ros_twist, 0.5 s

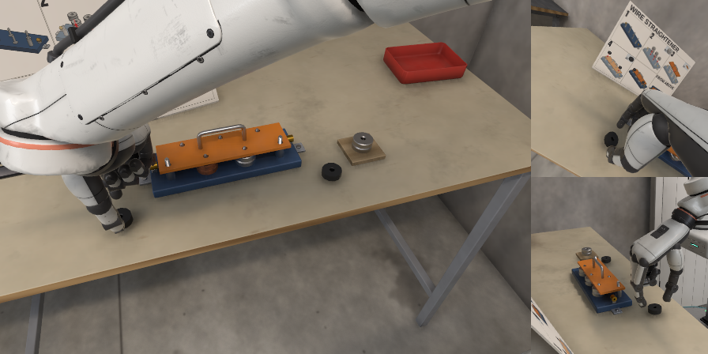R 585 436 46, 1 -1 -100, 100 -9 1, 27, tips 22 33 177, 21 100 178, 9 62 105, -14 57 94, -30 55 85. Camera 139 359 507, 65 -25 -72, -36 -93 0

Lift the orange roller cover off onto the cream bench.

twist: {linear: {x: 0.011, y: -0.035, z: 0.139}, angular: {x: 0.00, y: 0.00, z: 0.00}}
gripper: {position: 0.045}
thumb: {thumb_x: 0.000, thumb_y: -0.019, thumb_z: 0.000}
index: {index_x: 0.000, index_y: 0.020, index_z: 0.001}
middle: {middle_x: 0.000, middle_y: 0.000, middle_z: 0.000}
ring: {ring_x: 0.000, ring_y: 0.000, ring_z: 0.000}
little: {little_x: 0.000, little_y: 0.000, little_z: 0.000}
